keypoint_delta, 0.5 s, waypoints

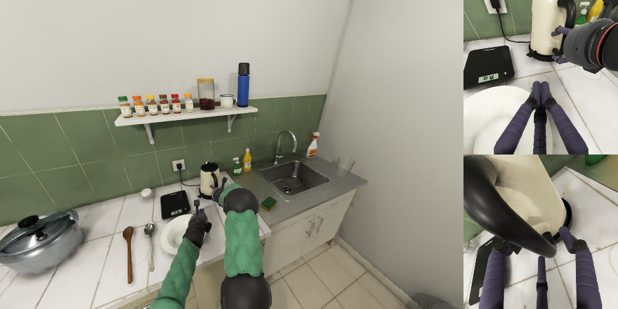R -108 674 787, -31 48 82, 94 0 35, 70. L -160 649 598, -5 37 93, 85 -47 24, 2. Camera 767, 0 46 89, 100 0 0

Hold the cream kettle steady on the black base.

R499502503549499518450500481 L500500500496503499504499501
